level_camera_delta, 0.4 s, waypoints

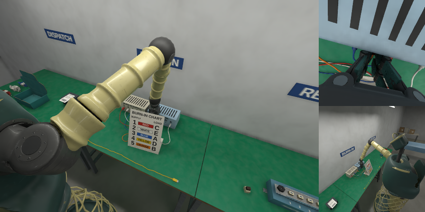R -1 884 836, 1 100 1, 91 0 -41, 10. Base. Camera 945, 3 65 76, 100 -5 0

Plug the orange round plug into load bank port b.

R500500499499500501512 B500500500
